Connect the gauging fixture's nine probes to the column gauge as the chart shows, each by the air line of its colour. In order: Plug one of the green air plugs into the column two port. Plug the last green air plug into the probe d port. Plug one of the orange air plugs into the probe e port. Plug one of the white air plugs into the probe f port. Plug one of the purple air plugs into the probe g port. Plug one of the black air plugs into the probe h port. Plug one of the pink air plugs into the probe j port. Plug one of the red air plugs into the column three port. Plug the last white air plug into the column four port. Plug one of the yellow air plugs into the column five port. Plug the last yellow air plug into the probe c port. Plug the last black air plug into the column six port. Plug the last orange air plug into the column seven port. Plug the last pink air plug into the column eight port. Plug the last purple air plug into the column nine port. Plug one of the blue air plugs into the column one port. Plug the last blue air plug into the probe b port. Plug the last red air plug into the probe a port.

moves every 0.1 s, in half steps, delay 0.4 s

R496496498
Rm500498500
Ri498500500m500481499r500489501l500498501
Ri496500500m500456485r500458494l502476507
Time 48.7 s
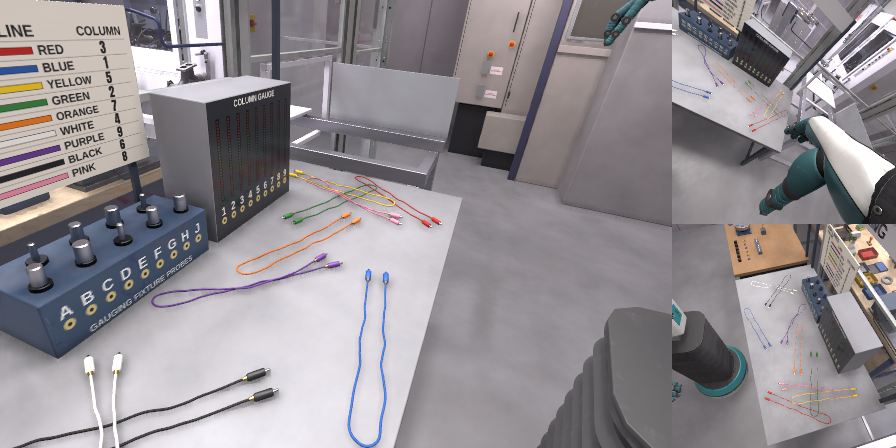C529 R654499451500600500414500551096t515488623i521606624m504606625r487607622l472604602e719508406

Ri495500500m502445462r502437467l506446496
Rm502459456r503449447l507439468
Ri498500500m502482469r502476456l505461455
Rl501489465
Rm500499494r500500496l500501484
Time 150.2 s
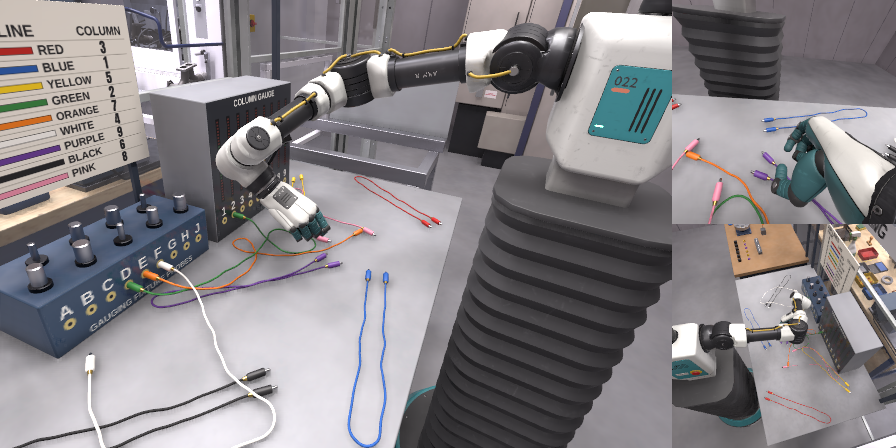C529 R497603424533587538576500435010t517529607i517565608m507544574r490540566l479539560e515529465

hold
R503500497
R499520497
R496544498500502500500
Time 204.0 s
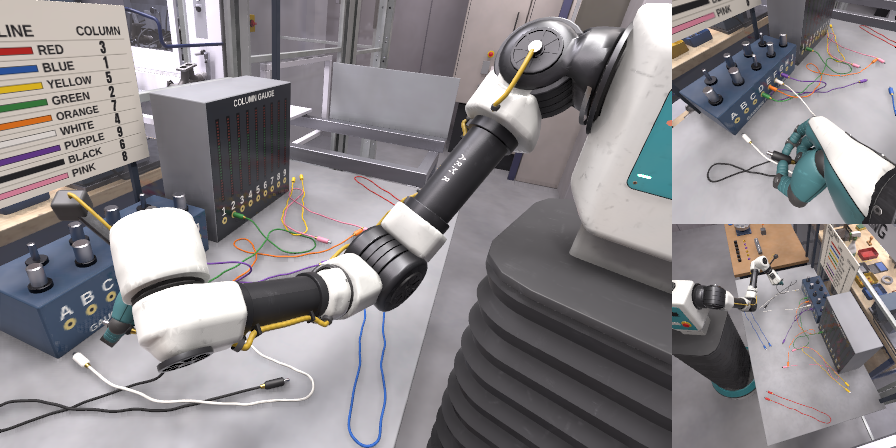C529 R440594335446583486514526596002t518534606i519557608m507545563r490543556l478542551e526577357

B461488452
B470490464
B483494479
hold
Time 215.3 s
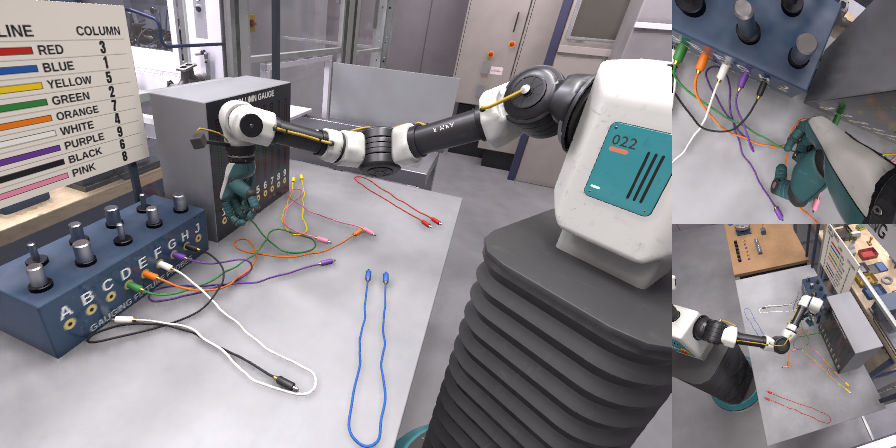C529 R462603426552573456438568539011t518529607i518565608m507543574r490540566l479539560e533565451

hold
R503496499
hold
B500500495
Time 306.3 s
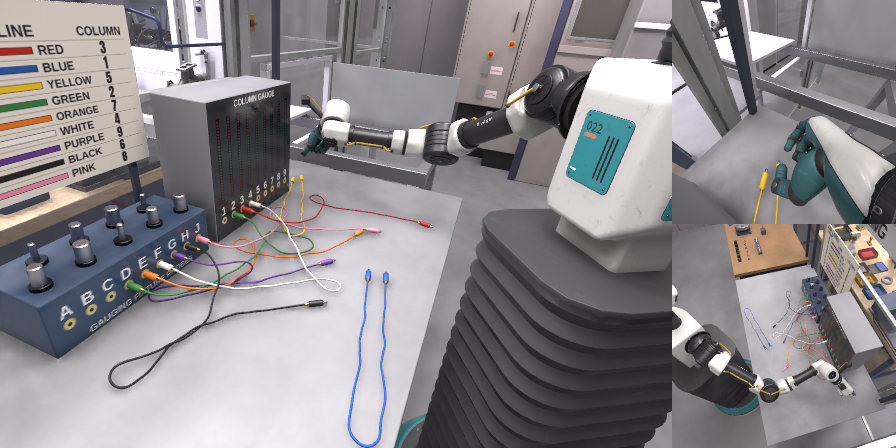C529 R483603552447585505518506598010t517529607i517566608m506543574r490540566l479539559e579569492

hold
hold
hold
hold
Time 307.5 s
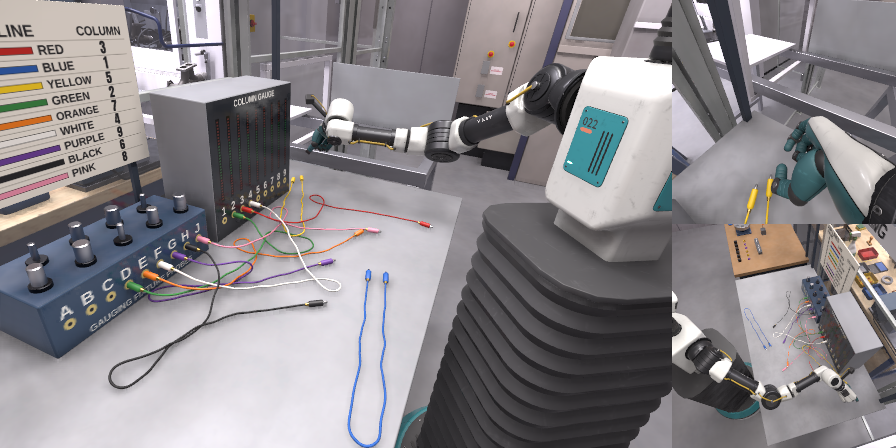C529 R486604558449586506515502599010t517529607i517566608m506543574r490540566l479539559e582569498

R497512497
R499504497
hold
hold
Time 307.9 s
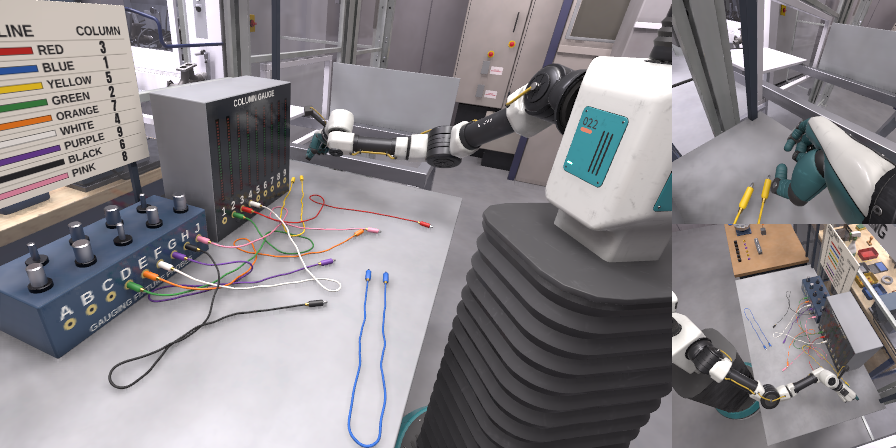C529 R485608558452587511503489599010t517529607i517566608m506543574r490540566l479539559e583573496

hold
hold
hold
R505496498
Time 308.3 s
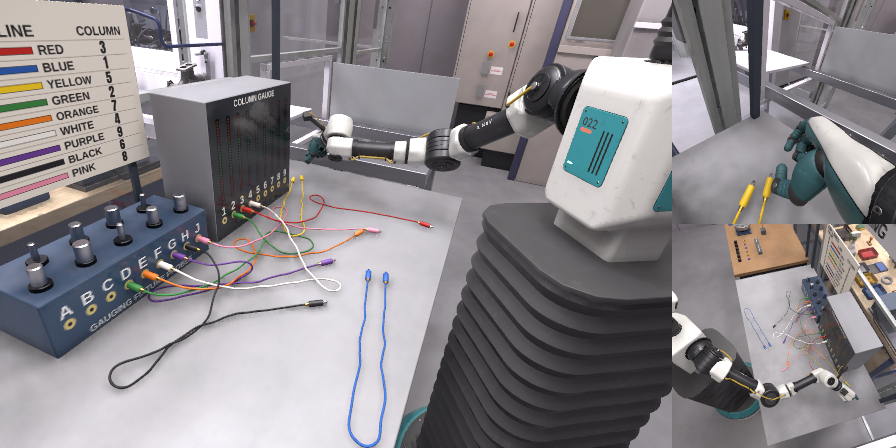C529 R484610558452587512501487599010t517529607i517566608m506543574r490540566l479539559e582574495

hold
R503494499
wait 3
R491506501t499489500i499512499
R478520502t498483508i498521512
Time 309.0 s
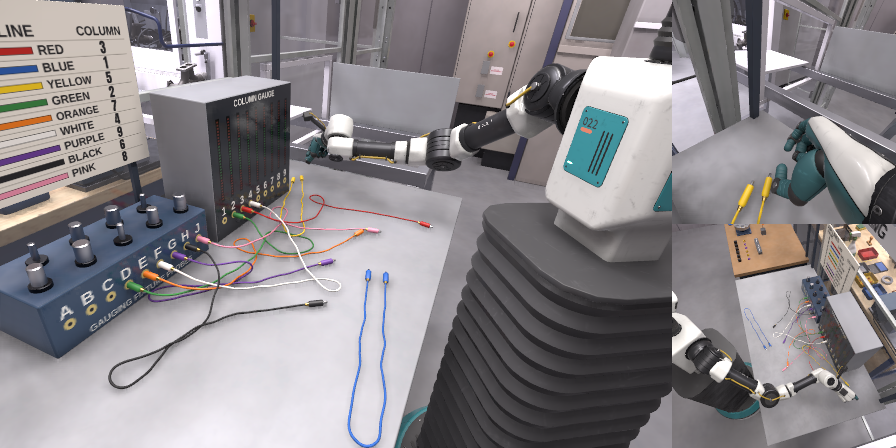C529 R484610558452587512501487599010t517529607i517566608m506543574r490540566l479539559e582574495

R474538500t498479515i497523517
R479548498t501482515i499514514
R491546496t500489509
R500536496t501496503i501501501
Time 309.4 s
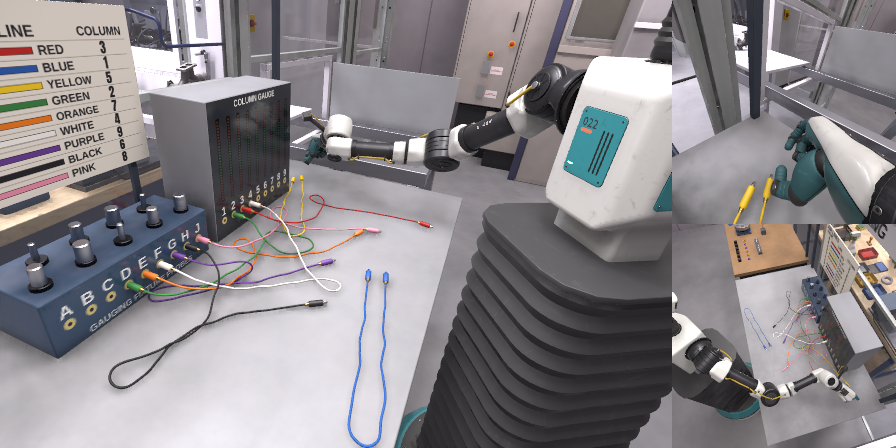C529 R483611559452587512501487599019t517524607i517572608m506543574r490540566l479539559e581574494

R503520497
R507508499t501498500
R516500502t500498500
R530498506t499497500
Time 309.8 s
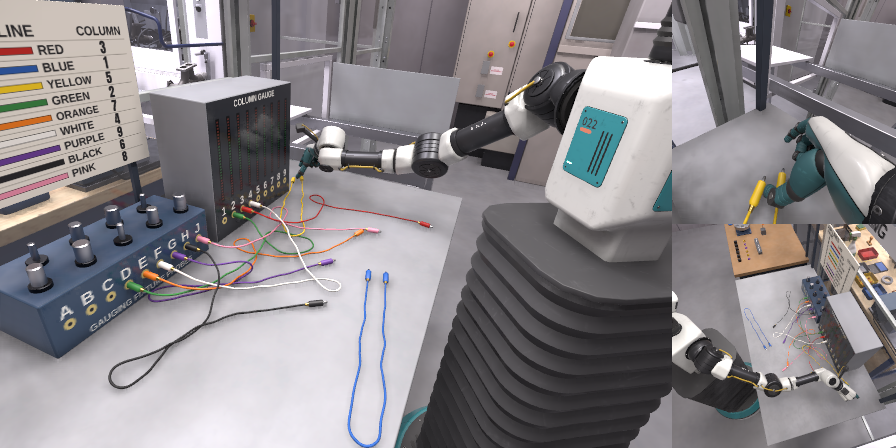C529 R479621559452587512501487599049t516503624i515591625m506543574r490540566l479539559e572576487

R537498509t497498500
R540498508t495499500
R538498507t494500500
R537498504t493500500
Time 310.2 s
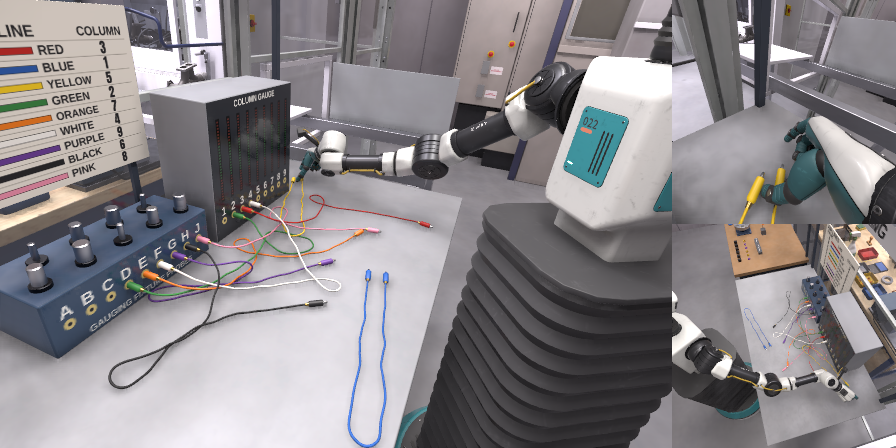C529 R480623559452587512501487599050t519502624i515592625m506543574r490540566l479539559e572576486

R539498501t493501500
R538496498t493501500
R527488498
R513476499t494501500
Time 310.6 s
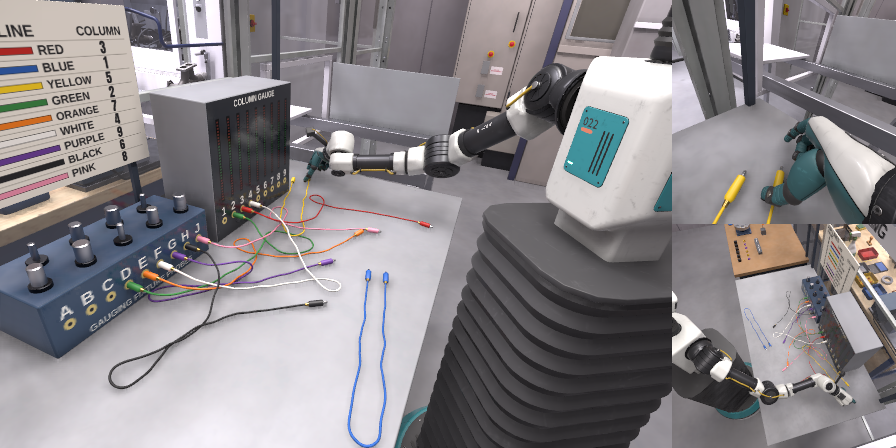C529 R487623561452587512502487599052t518500624i515592625m506543574r490540566l479539559e581577491

R503456499
R501444498t503500500
R500458496
R502480496t504500500
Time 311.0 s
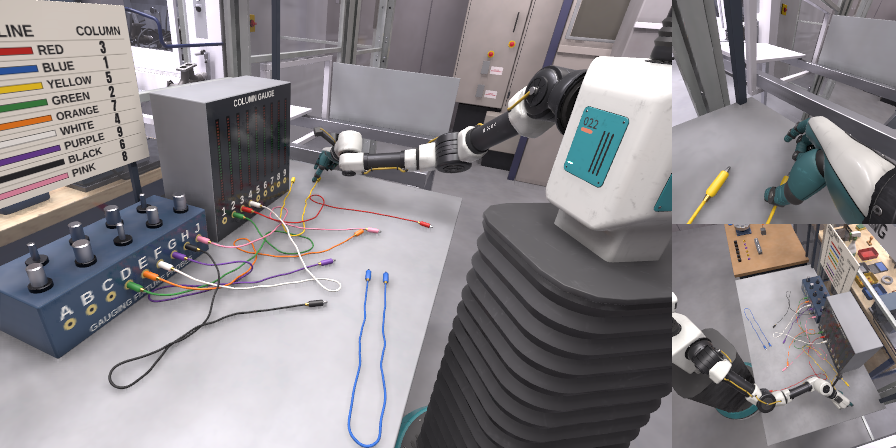C529 R493622561452587512502487599051t512501624i515592625m506543574r490540566l479539559e590576496

hold
hold
R503480499500504500500t501505497i500491491
R505466498499508502500t501510490i501487482
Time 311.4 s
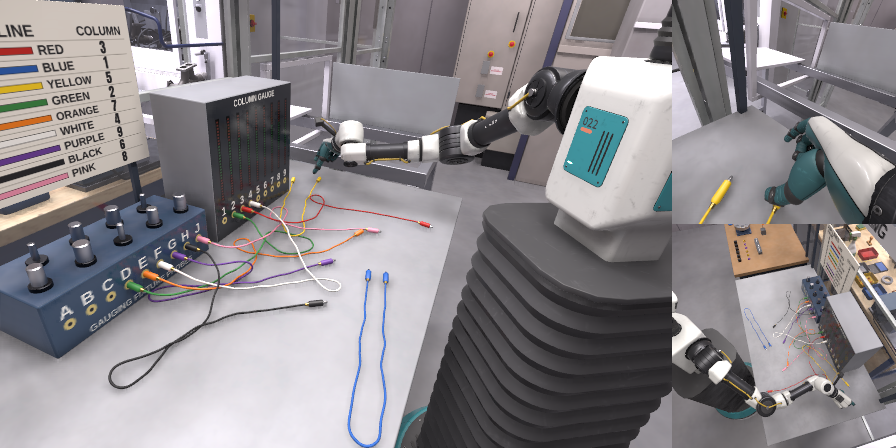C529 R493614561452587512501487599051t514501624i515592625m506543574r490540566l479539559e592571501

R505454498498516504500t501513483i501489484
R508456497497522503500i501491491
R506456496497520503500t500510491i501490498
R507464499497516501500t500510497i501488500
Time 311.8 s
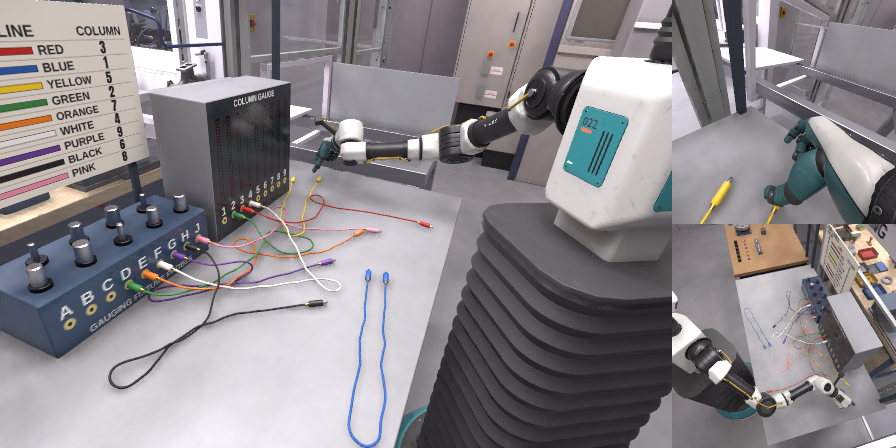C529 R493612561452587513503487599044t516505623i515585621m506543574r490540566l479539559e592571501

R504476500t501511499i501495500
R503488499t501506500i500500499
Rt500501499i501496498m500500499r500501499l500500499
Rt500497500i500497500m500501500l500500501
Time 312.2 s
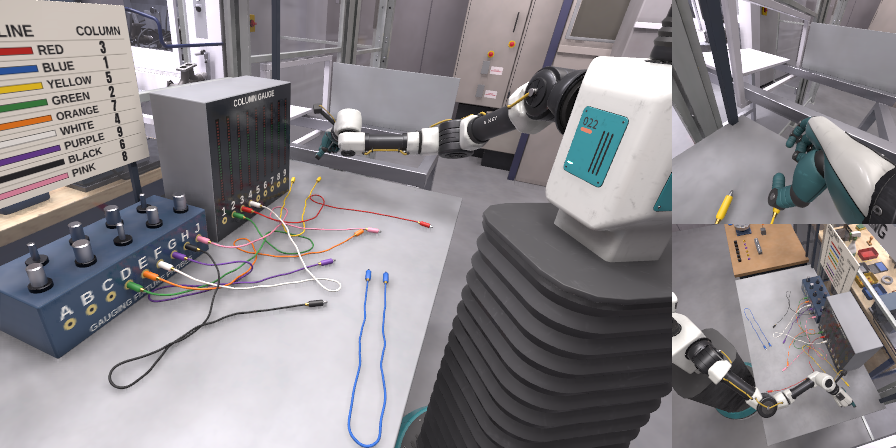C529 R494605561452586517516489598023t516519607i517571608m506543574r490540566l479539559e591568503

Rt500501500m500501500
R502500496t501503500m500500501l500500501
R503514497t501506498i501494498m500500499l500500499e498516499
R503532499t500502500i500500501m500499500r500500501l501500500e497532501
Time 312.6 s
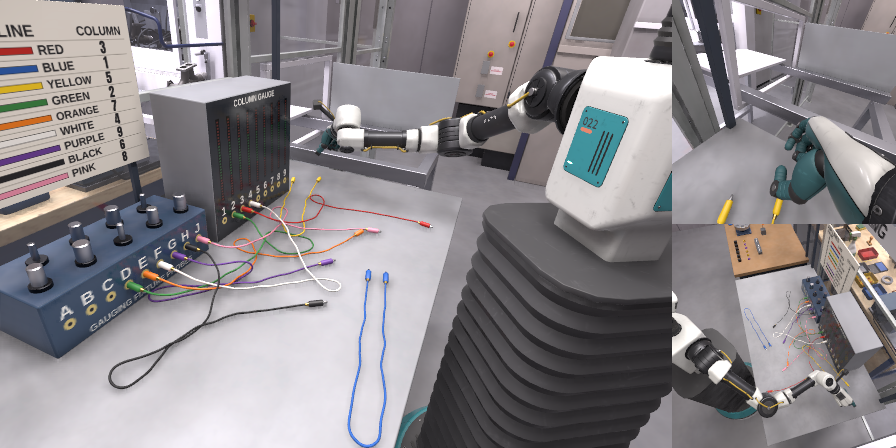C529 R494603561453586518518490598013t517526606i518566607m506543574r490540566l479539559e591567503

R503550499i500501500e497546501
R501550498m500500501e497548501
R501542498e498542504
R501534498e500536506
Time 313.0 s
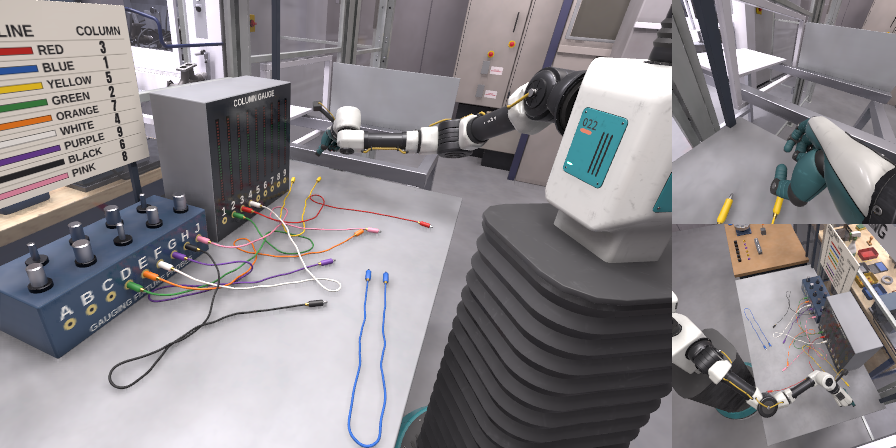C529 R494605561453586518518490598009t518529605i518562607m506544574r490541565l478539560e591568503

R501524498e501526513
R502508496e503512514
hold
hold
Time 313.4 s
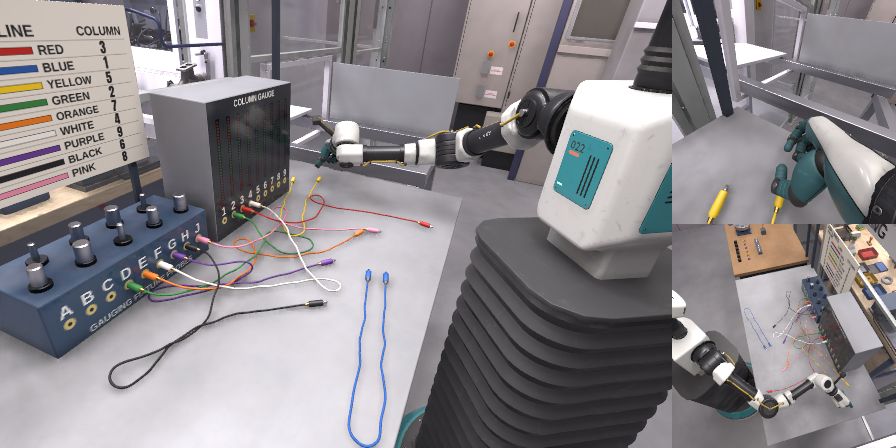C529 R494616561453586518518490598010t517529607i518565607m506543574r490541566l479539560e591576504

hold
hold
R503496497500502500500
R506486492499508502500
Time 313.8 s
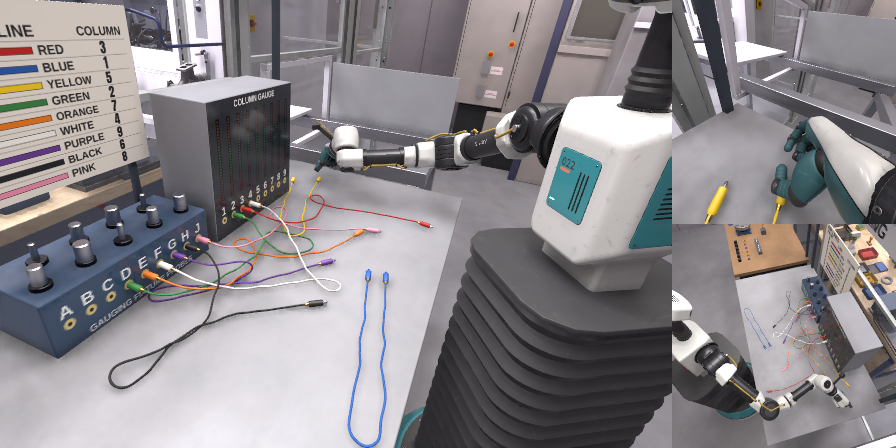C529 R494618561452586518518489598010t517529607i518565607m506543574r490541566l479539560e592579506

R507476483499514502500
R509474478497524501500
R511478474497532503500
R510484471497538503500
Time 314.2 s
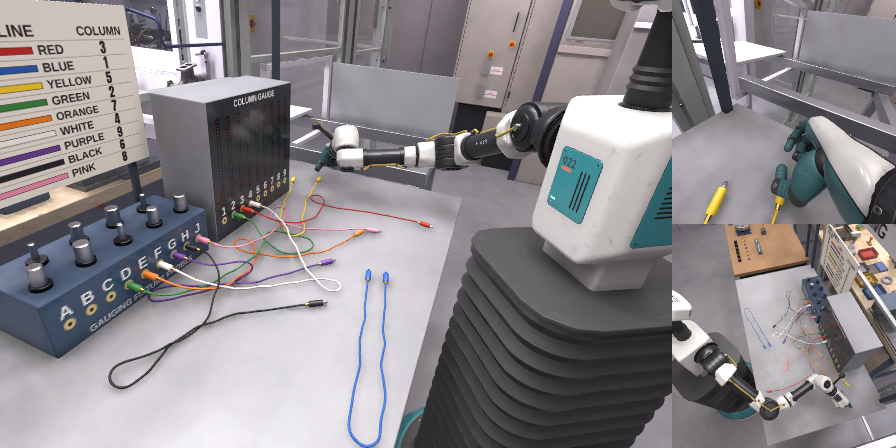C529 R494618561453586518519490598010t517529607i518565607m506543574r490541566l479539560e592579506

R510486470497540503500
R511488468497540503500
R513490469498540504500
R513492469498540504500
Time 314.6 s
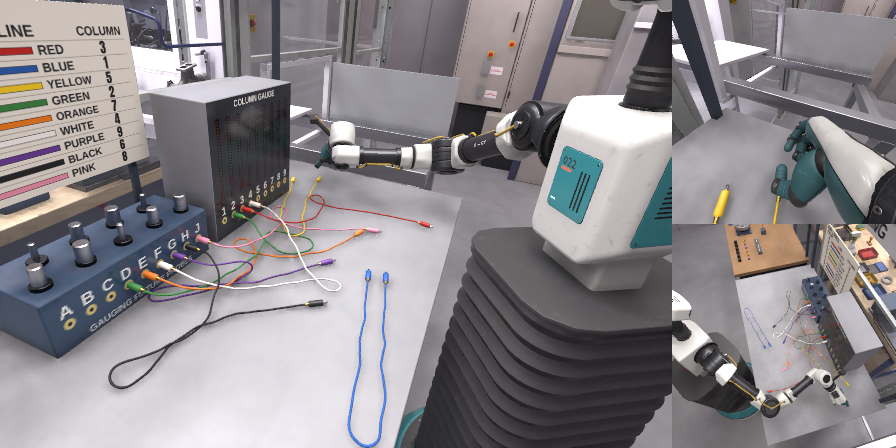C529 R496614557455586525536492593010t517529607i518565607m506543574r490541566l479539560e589581504

R511494468498538504500
R510496470498538504500
R510500471498540504500
R508502475500540506500
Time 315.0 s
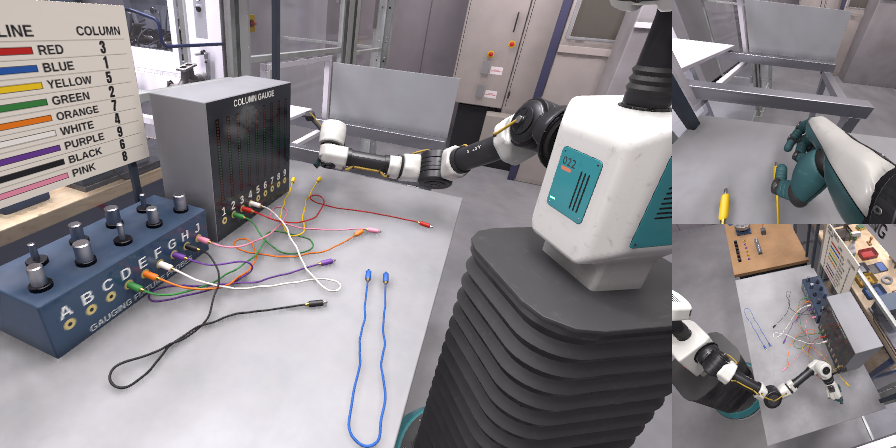C529 R498612552461585535560495580010t517529607i518565607m506543574r490541566l479539560e580588496

R507506479500538504500
R506516485500530504500
R503524493499520502500
R503522499499510502500
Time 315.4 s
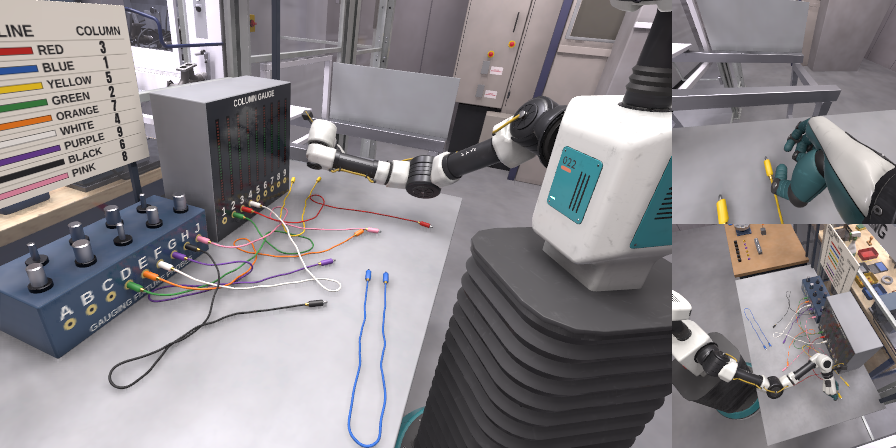C529 R500612547469585543579498562010t517529607i518565607m506543574r490541566l479539560e571591487

R501514503500504500500
R501506503
hold
hold
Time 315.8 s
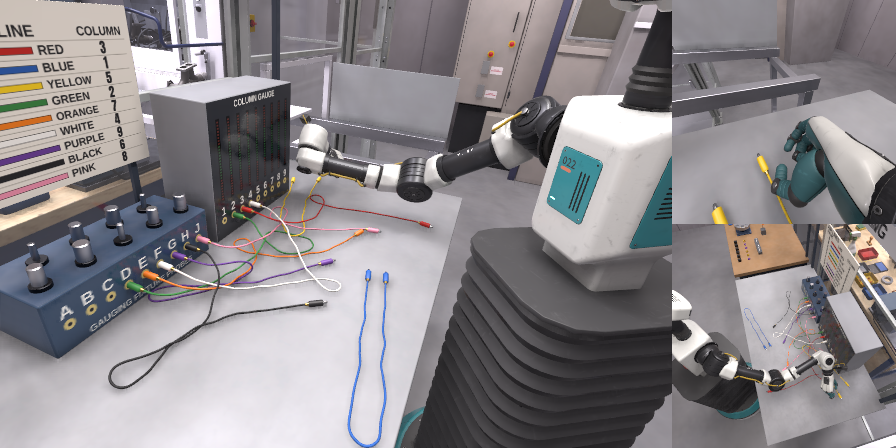C529 R501616545475584548589500546010t517529607i518565607m506543574r490541566l479539560e563591481

hold
R491510518
R480526537
R477536540
R483538532
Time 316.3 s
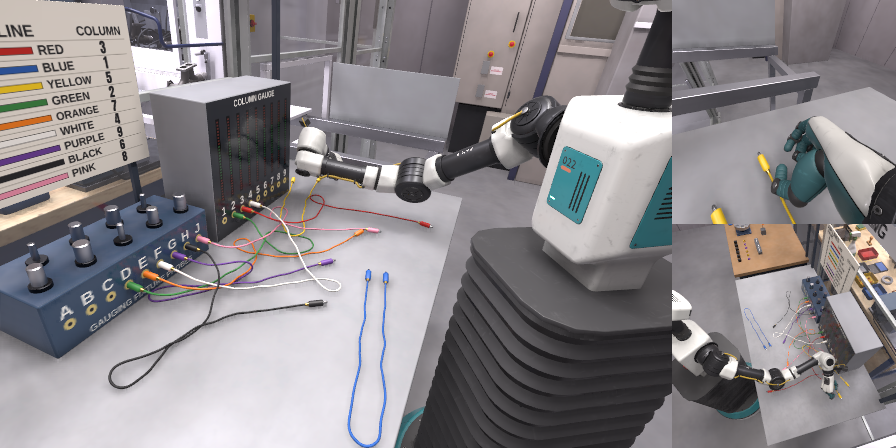C529 R500618545476584548589500545010t517529607i518565607m506543574r490541566l479539560e562591479

R491532518
R498524506
R502514501
R504510500
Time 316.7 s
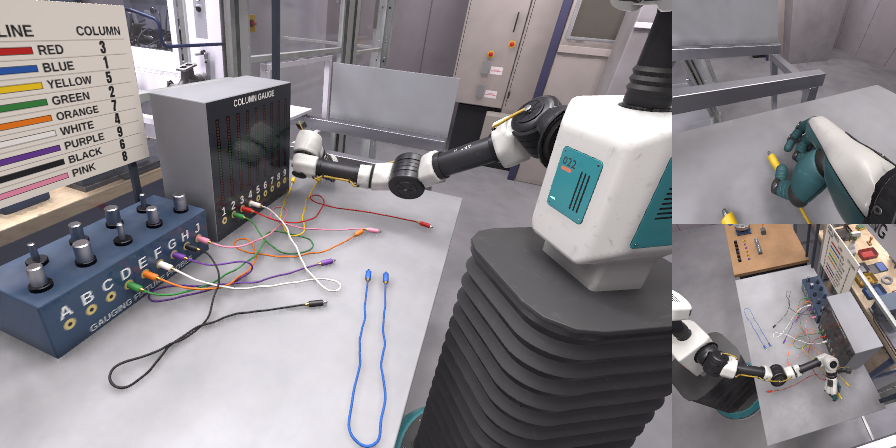C529 R497623551476584548589500545010t517529607i518565607m506543574r490541566l479539560e556587477

hold
R503504497
hold
Rr499499500l500500499
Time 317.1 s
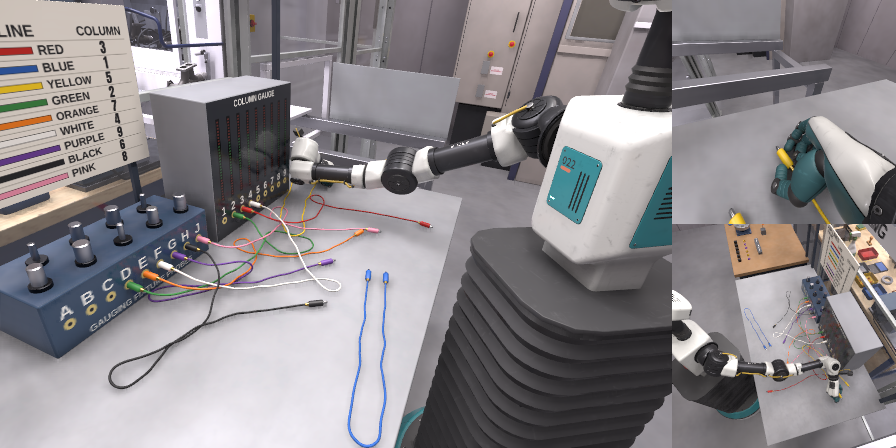C529 R495628554476584548589500545010t517529606i518565607m506543574r490541566l479539560e552583475

hold
Rt500505501i500496501
R505502498
R505500498i500496500
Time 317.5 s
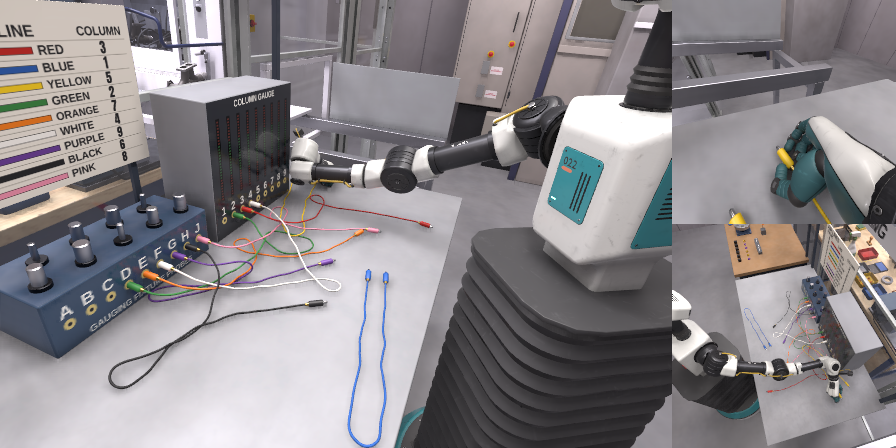C529 R495629554476584548589500545010t518529606i518565607m506543574r490540566l479539560e551582474

Rt499501500
R503498497t499501498i500496498m500500499r500501499
Rt500505496i502493496m500500497r501500497l500500498
R503494497t500509495i502490495m500500497l501500497
R503488497m500500497r500500497
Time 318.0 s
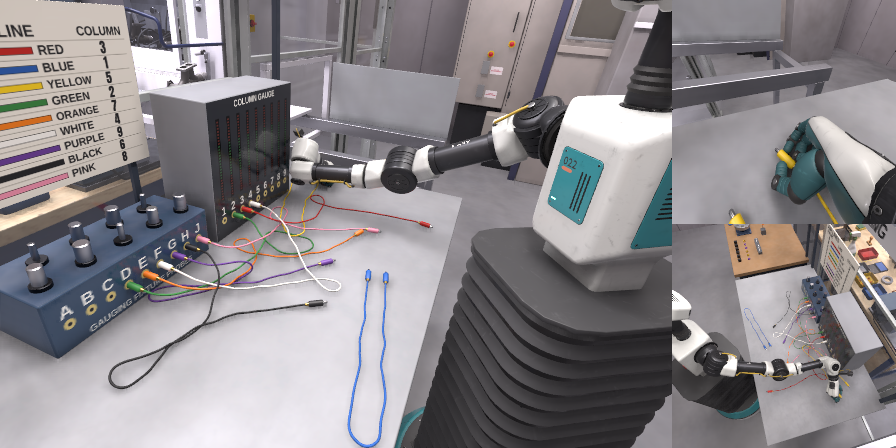C529 R495628554476584548589500545005t518533607i518562608m506543574r490540566l479539559e551583475

R503478497i501493498m500500497r500500497l501501497
R505462498t501506499i500495499m500500497r500500497
R505448498t501502500i500497500m500500497r500500497l500500498
R505436498i500497499m500500497r500500497l500500498
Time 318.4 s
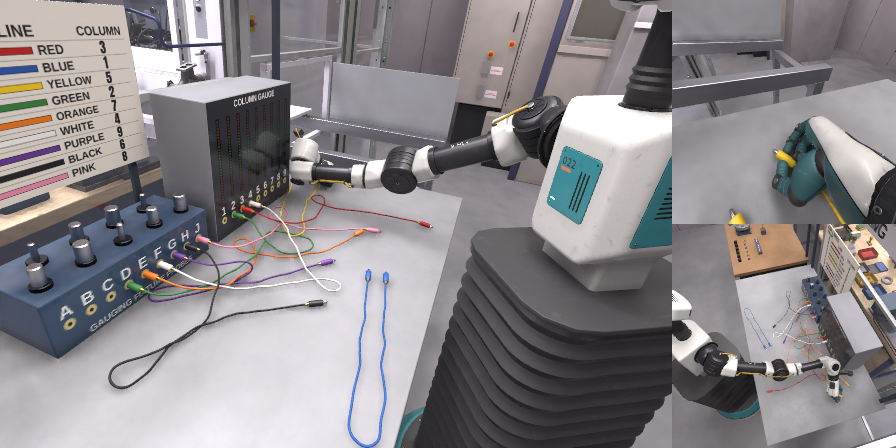C529 R495629554476584548589500545002t518534605i519559606m506544572r490540564l479539558e551583475

R503444497m500500497l500500498
Rt501505498i501495498m500500497r500501498l500501498
R503488499
Rm500501498r500501499l500501499
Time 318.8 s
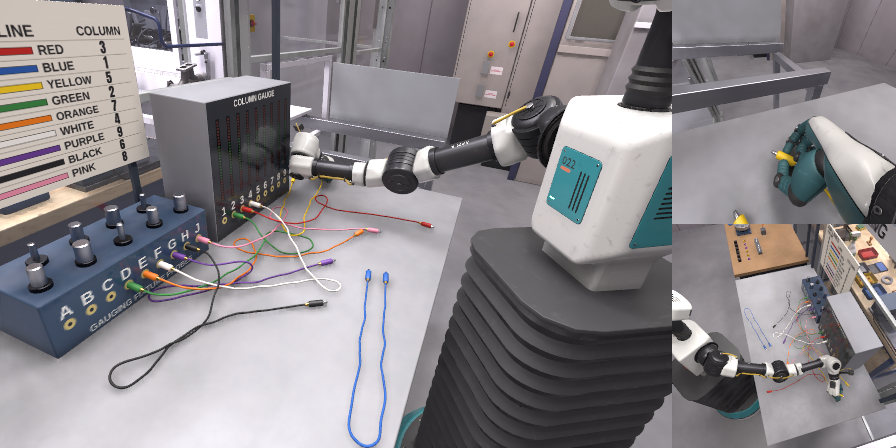C529 R495623554476584548589500545001t517535605i518559608m506544568r490540560l479540555e553584476

hold
R505496498r499501499l500501499
hold
hold
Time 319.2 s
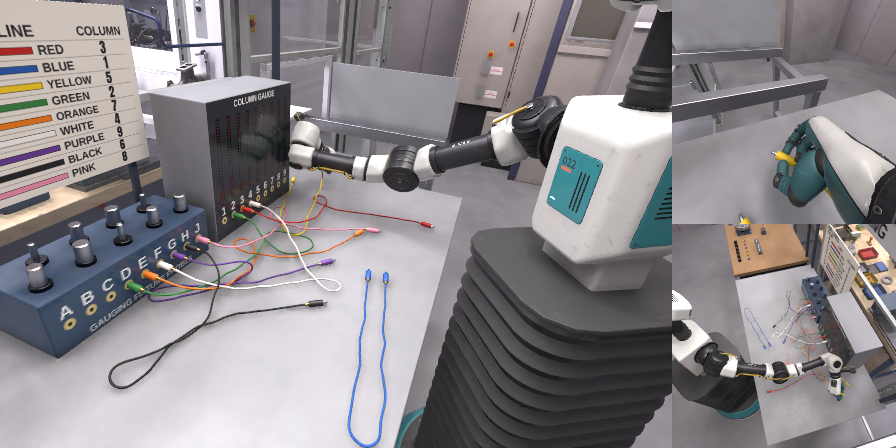C529 R495616554476584548589500545001t518535606i518558608m506544565r491540558l479540552e553583478

R509480495r500501499
R516464492
R529448488
R537444485t501505498i501494497r500501499
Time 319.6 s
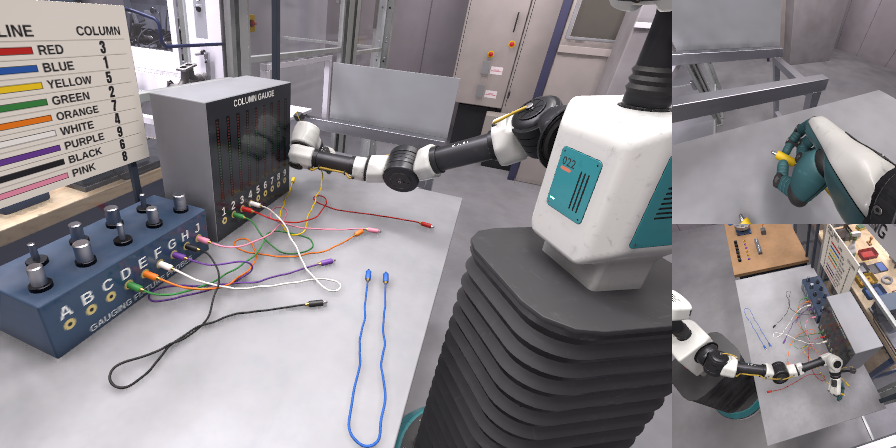C529 R495616554476584548589500545002t518535606i518558608m506545563r490541557l478542551e553583478

R538444486t501507498i501493497
R532452485t501508497i501492496
R521470491t502509496i502492495
Rt502510495i502490494
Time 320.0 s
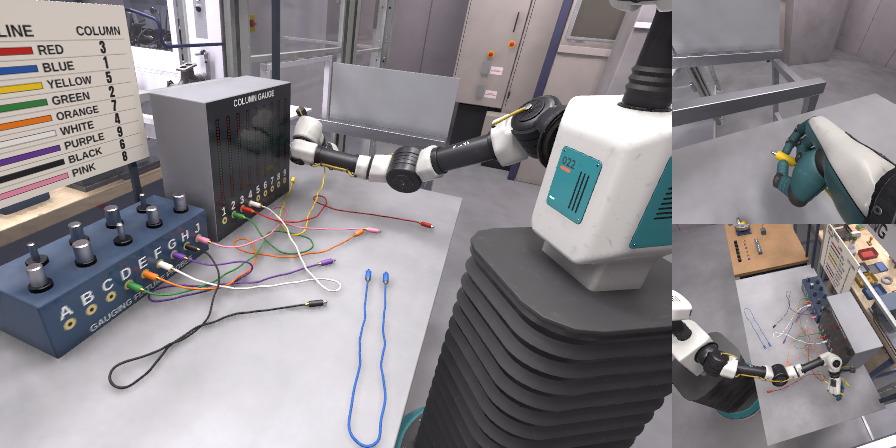C529 R498611553475584548589500545002t518535606i518558608m506545563r490542556l478542551e557585480

Rt501506497i501494496m500501499
Rt501504499i501495498
R503496497
Ri501495497 B499503503
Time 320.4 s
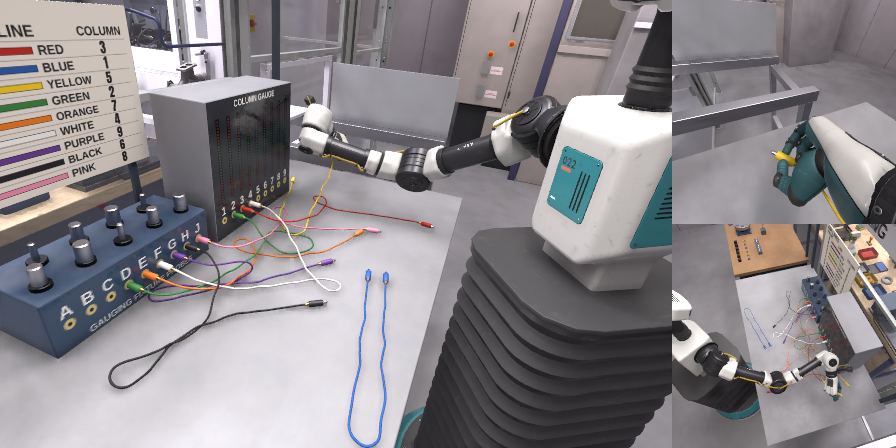C529 R503603550475584548589500546001t518535606i518558608m506545563r490543556l478542551e564586486

B497513513
B493528527
B489541540
B486549547
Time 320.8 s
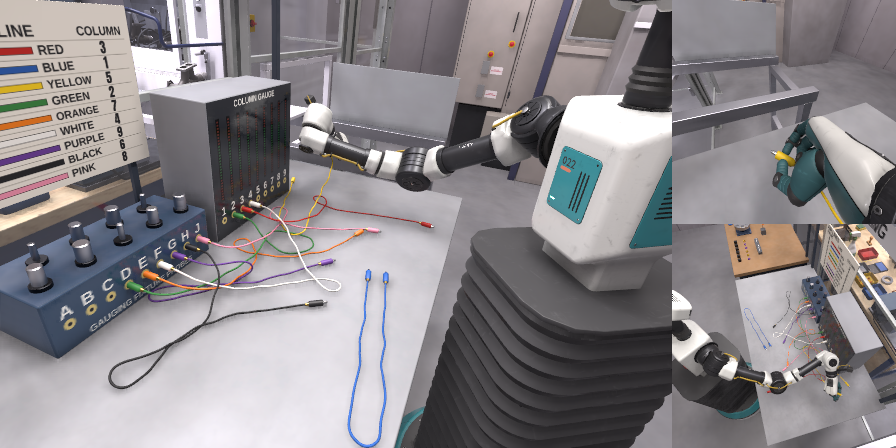C529 R503603550476584548589500545002t519535606i519558608m506546562r490543556l478542551e564586486

B486550549
B488545544
B491535534
B495519519
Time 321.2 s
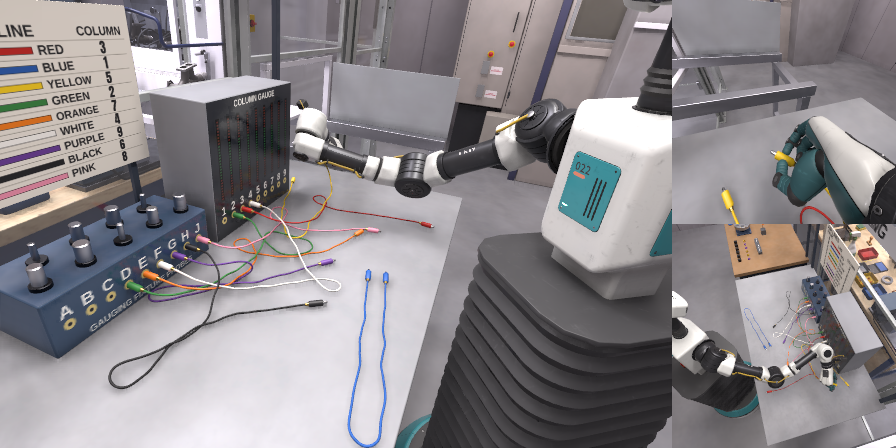C529 R497603532472584546586500552002t519535607i518558608m506546562r490543556l478542551e562586472

hold
hold
hold
hold
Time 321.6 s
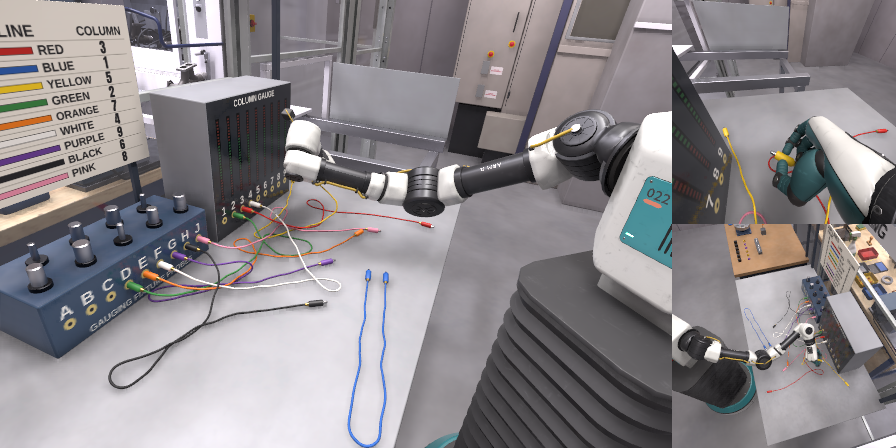C529 R490602496466584543579500562002t519535607i518558608m506546562r490543556l478542551e561586446

hold
hold
hold
hold
